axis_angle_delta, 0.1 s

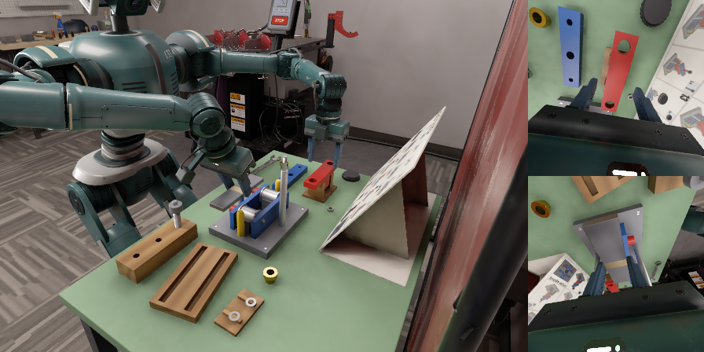R 450 -81 149, 0 42 -91, -100 0 0, 38. L 521 227 108, 1 0 -100, 100 0 1, 64. Base. Camera 827 -572 522, -47 74 -49, 84 54 1

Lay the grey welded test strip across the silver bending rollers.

right position: 0.5 2.4 -0.6; rotation: 0.12 -0.84 -0.53 0.2; gripper: 0.0
left position: 0.0 0.0 0.0
base: 0.0 0.0 0.0
